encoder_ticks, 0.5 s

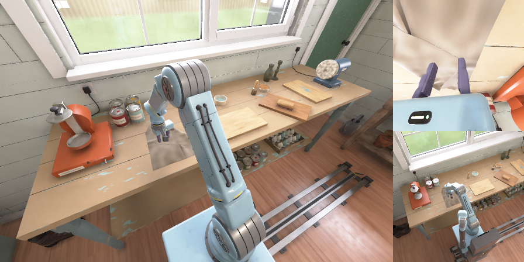R joints -6 35 5 102 -11 51 -23, 562 96 954, -3 8 -100, -30 95 8, 42. Torso joints 535. Base. Camera 14 149 1526, 64 -31 -70, -43 -90 0
1985,2447,2105,3210,1927,2626,1786,42,535,0,0,2048

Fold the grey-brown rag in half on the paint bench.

1891,2489,2080,3125,1865,2671,1839,42,535,0,0,2048
